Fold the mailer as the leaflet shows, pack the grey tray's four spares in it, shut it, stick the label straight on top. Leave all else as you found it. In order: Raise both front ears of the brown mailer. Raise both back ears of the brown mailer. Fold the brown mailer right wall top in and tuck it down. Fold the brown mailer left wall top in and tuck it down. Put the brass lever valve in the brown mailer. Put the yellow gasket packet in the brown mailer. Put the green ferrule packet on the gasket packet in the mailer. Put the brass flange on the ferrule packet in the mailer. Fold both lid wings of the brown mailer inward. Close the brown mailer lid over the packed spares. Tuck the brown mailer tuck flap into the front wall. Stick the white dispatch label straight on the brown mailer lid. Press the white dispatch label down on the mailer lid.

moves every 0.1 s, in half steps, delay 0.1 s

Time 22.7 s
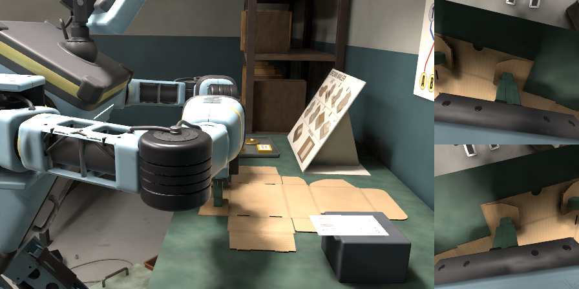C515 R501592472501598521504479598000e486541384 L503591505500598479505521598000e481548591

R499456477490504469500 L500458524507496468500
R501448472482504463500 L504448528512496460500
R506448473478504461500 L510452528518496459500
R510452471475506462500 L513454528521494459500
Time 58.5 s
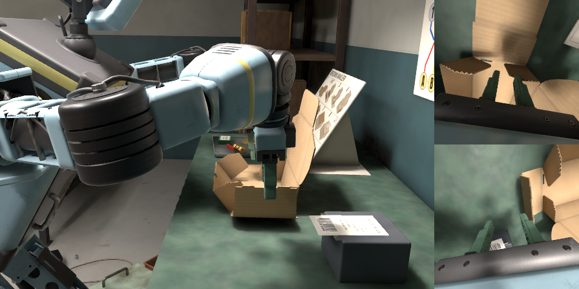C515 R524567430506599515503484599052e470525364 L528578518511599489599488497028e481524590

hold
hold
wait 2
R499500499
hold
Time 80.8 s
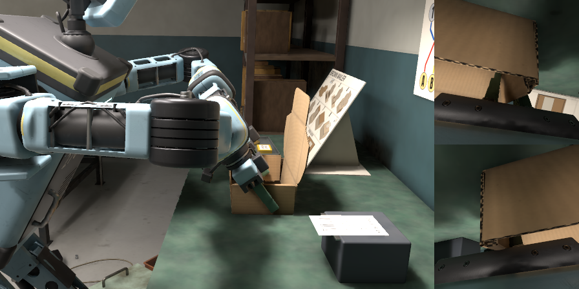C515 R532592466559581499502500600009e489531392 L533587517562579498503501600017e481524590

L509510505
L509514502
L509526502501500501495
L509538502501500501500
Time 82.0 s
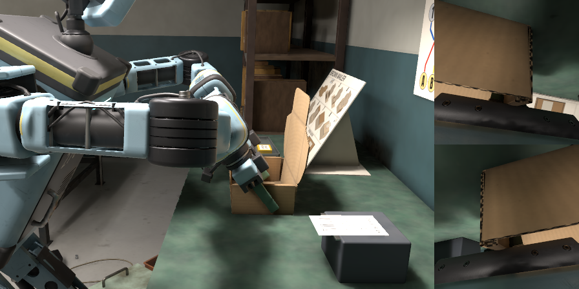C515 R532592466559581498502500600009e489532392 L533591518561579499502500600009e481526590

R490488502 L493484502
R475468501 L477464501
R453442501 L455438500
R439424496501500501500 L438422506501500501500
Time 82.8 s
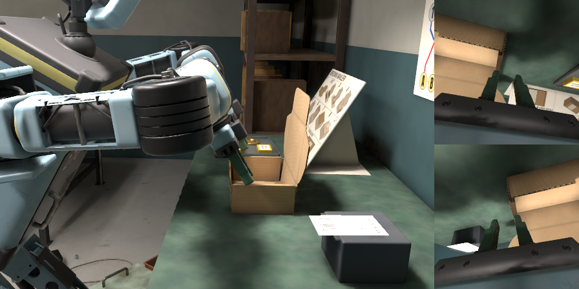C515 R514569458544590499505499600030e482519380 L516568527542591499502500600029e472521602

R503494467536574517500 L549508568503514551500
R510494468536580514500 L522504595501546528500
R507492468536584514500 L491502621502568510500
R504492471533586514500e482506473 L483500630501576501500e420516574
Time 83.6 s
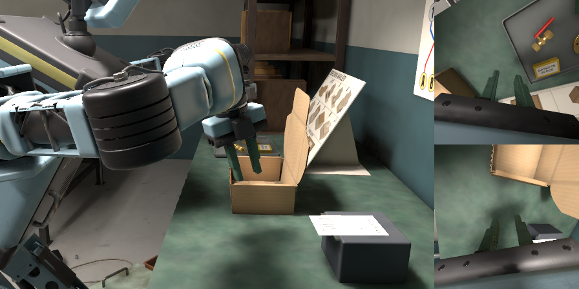C515 R516566445526596507591474532030e475523369 L519569568510599490566501575029e453528619

R508494467525592520500 L488558594500552497500e450524525
R507496474519572517500 L492560563500532497500
R505500488509534508500 L496530529500514500500
hold
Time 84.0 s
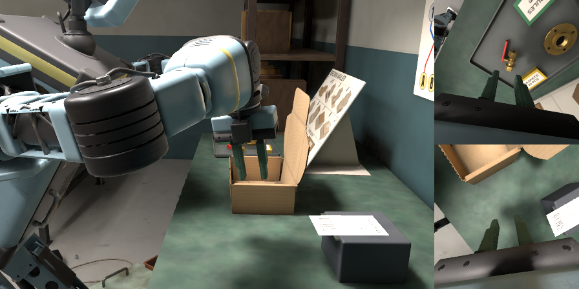C515 R517564438518598511594486469030e472523366 L517577588507599486589500545029e442532624

hold
hold
R500500500
hold
R497498500 L499500499
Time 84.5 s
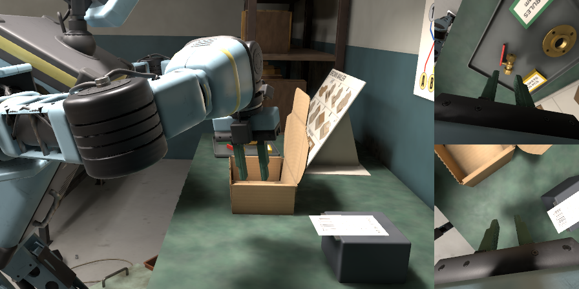C515 R518564438517598511593487466030e472523365 L517578589506599486590501543029e442532624

hold
hold
hold
L500522500500500500528
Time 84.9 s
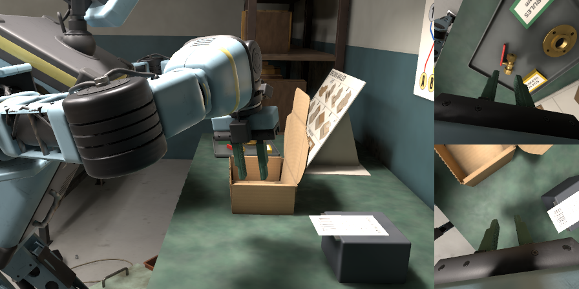C515 R517564438518598511593487466030e471523365 L516578589506599486590501543029e442532625

L501544501
L501554501
L501550501
L500542500
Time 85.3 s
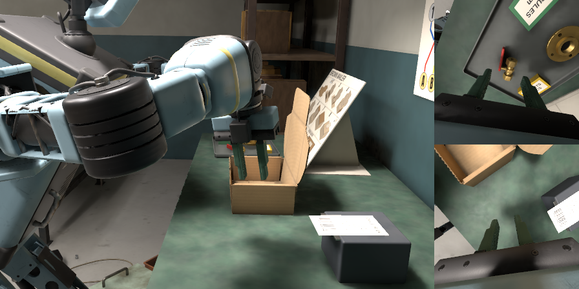C515 R517564438518598511593487466030e471523365 L517585589506599486590501543057e442534625

L501532499
L501518499
hold
hold
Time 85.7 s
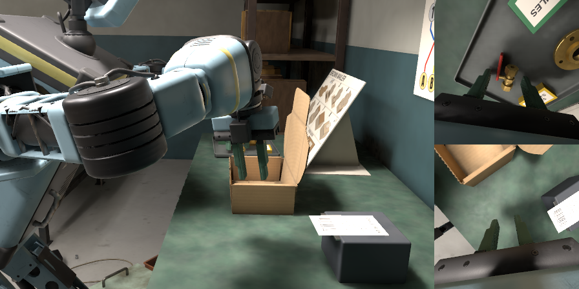C515 R517564438518598511593487466030e471523365 L517592589506599486590501543057e442536625

hold
L500500500500500500460
L499500499500500500460
L499500499500500500460
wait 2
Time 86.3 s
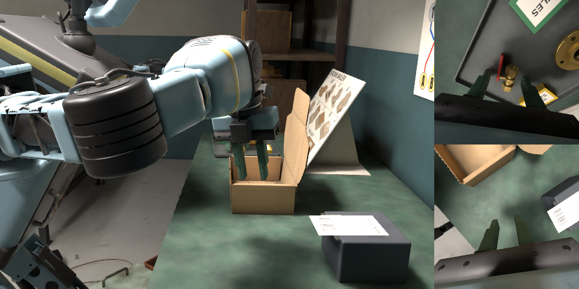C515 R517564438518598511593487466030e471523365 L517592589506599486590501543044e442536625

L500500500500500500460
L500500500500500500490
L500500500500500500490
L500500500500500500490
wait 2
L500474500
L500444500
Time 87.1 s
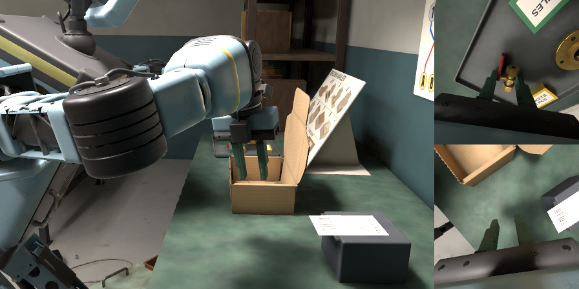C515 R517564438518598511593487466030e471523365 L517592589506599486590501543034e442536625

L500420500e500478500
L501414496500498500500e504474498
L505418467500484500500e518474492
L506432433501468501500e536476484
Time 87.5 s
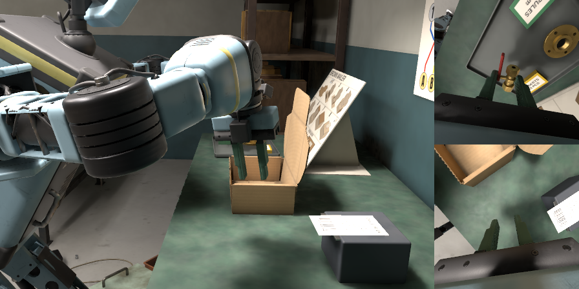C515 R517564438518598511593487466030e471523365 L517577589507599486590500544034e442532624

L510460402503448503500e551480473
L515488385503434503500e562482464
L516500377501426501500e569482457
L515500376500424500500e575482447
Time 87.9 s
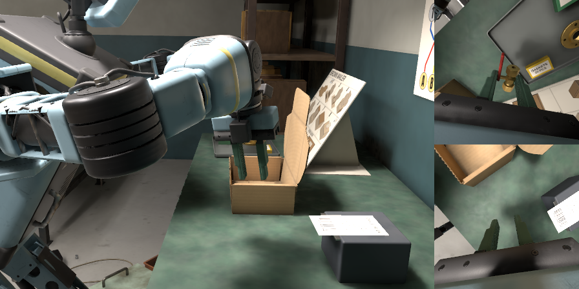C515 R517564438518598511593487466030e471523365 L519568570510599491569500572034e452528619

L513500378500424497500e576478437
L515498373498424496500
L517498373498432496500
L521498381497460497500
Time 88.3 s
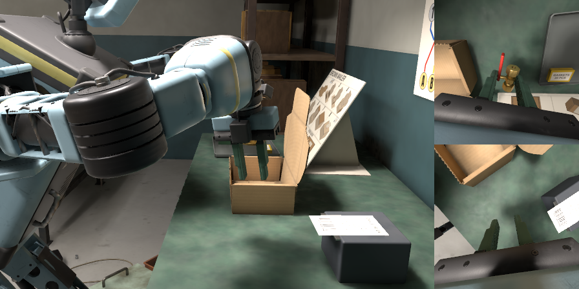C515 R517564438517598511593487466030e472523365 L523568539515599499514499599034e473522600

L521500390499486499500e558488415
L520500394e549486415
L519506401e542492417
L516526423
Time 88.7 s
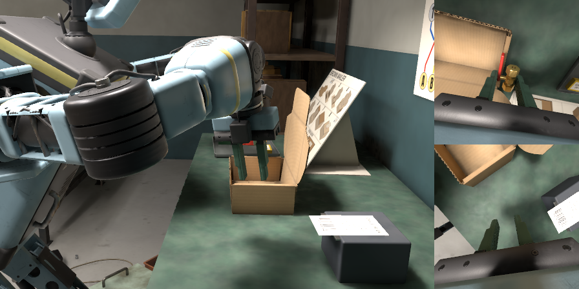C515 R517564438517598511593487466030e472523365 L527568518515599500502499600034e482521586

L510550450
L507562477
L503570494
L500572503
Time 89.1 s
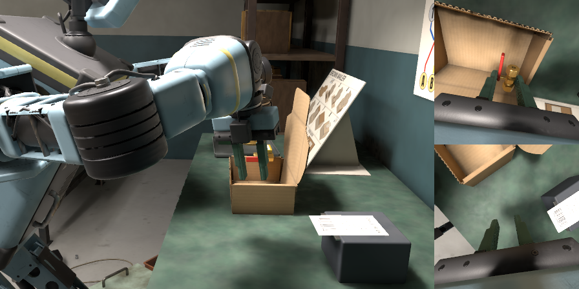C515 R517564438518598511593487466030e472523365 L530577506516599500502500600034e488524576

L502564504e500528506
L500548503
L500528500
hold
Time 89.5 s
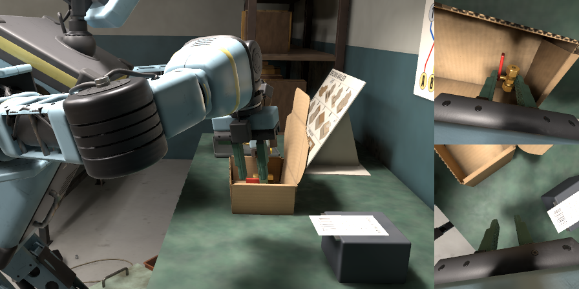C515 R517564438518598511593487466030e472523365 L530590507516599500502500600034e488531576

L500502500
hold
hold
L500500500500500500514
L500500500500500500509
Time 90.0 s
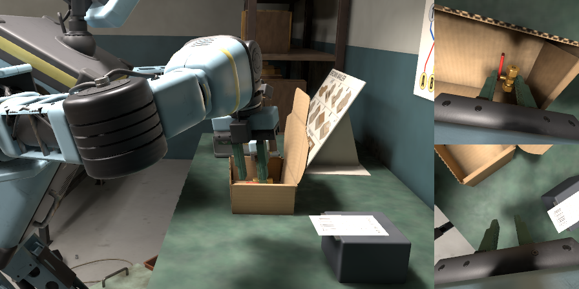C515 R517564438518598511593487466030e471523365 L530592506516599500502500600034e488532576

hold
hold
L500492500
L501472499
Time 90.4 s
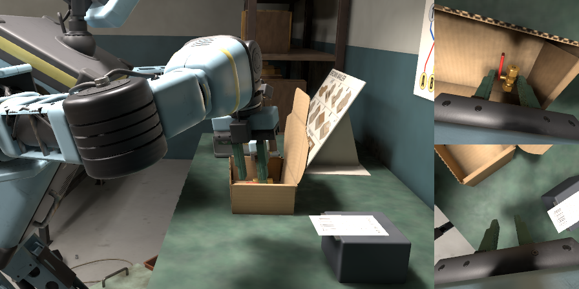C515 R517564438518598511593487466030e471523365 L530592506516599500502500600043e488532576

L501442499
L499408499
L497394506e493444502
L500416524e487454515
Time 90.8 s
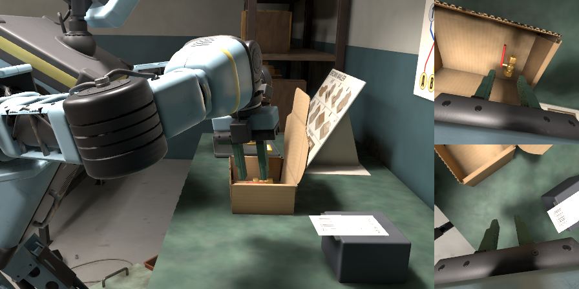C515 R517564438518598511593487466030e471523365 L530574507516599500502500600043e487523576

L498452550e481474536
L498482579
L498490601
L499504609
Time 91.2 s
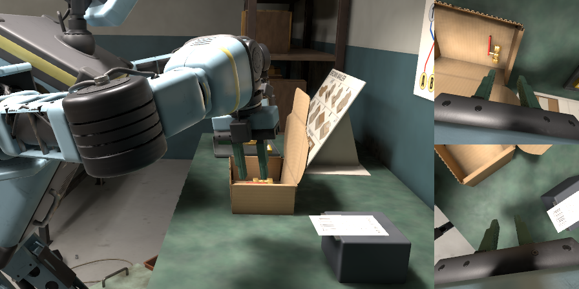C515 R517564438518598511593487466030e471523365 L530568519516599500502500600043e484520584

L502502612
L500504610e447508571
L503502610e448506564
L514498607500498500500e456508549
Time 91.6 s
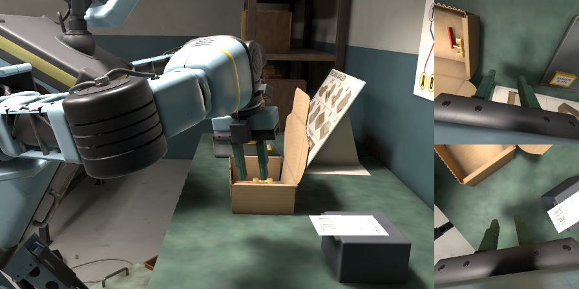C515 R517564438517598511593487466030e471523365 L529568543516599500502500600043e473523601

L525496606500496500500e464508537
L527504602501496501500e468508530
L525500603500496500500e470506527
L524498602500496500500e474506523
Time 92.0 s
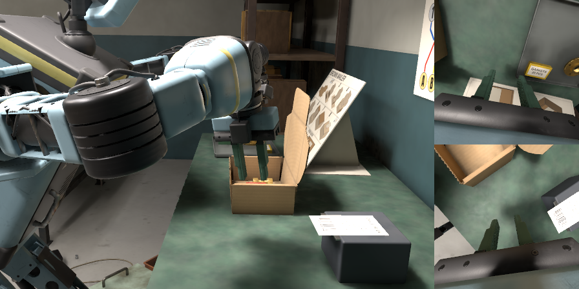C515 R517564438517598511593487466030e471523365 L534568566515599500500500600043e464525610

L522510601500496500500e477508520
L522544590
L518562573501498499500
L509544538
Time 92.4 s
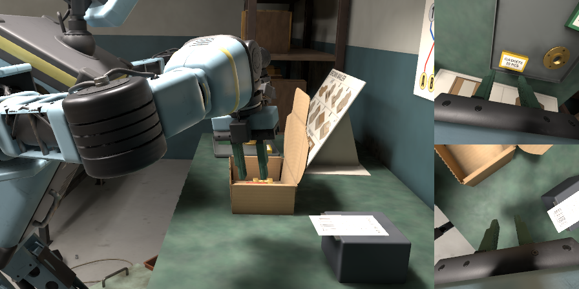C515 R517564438518598511593487466030e471523365 L539574586515599500498501600043e459527614

hold
L500498500
hold
L500504500500500500540
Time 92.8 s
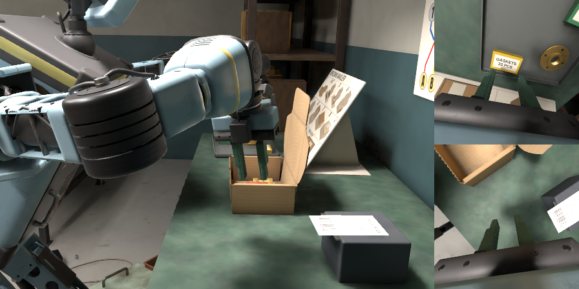C515 R517564438518598511593487466030e471523365 L540577589516599500498500600043e459530615

L500514497500502500540
L497524494500502500539
L497528494500504500500
L498530496500504500500
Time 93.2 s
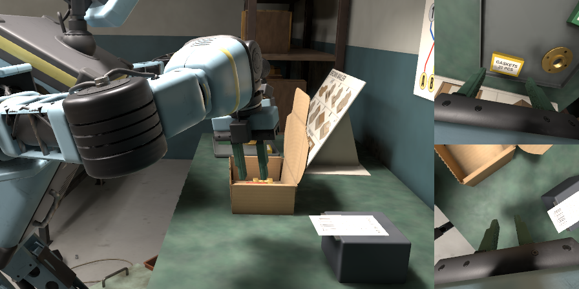C515 R517564438518598511593487466030e471523365 L539582588516599500499500600087e458531615

L499538499
L499546499
L500542500
L500532500
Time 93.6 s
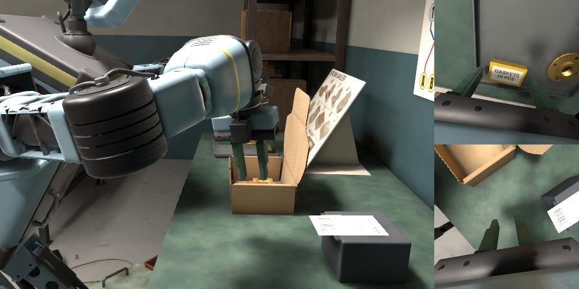C515 R517564438518598511593487466030e471523365 L539589588516599500500500600087e458534616

L500516500
L500506500
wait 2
L500498500500500500460
L500498500500500500460
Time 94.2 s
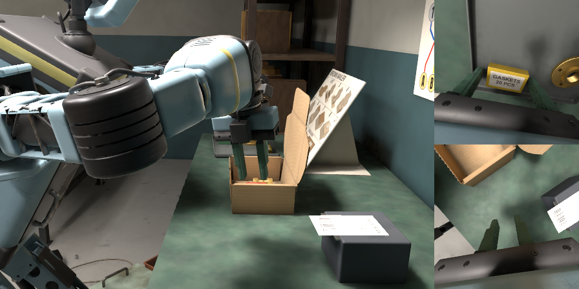C515 R517564438518598511593487466030e471523365 L539592588516599500500500600087e458535616

L500500500500500500460
L501500501500500500460
L501500501500500500490
L500500500500500500490
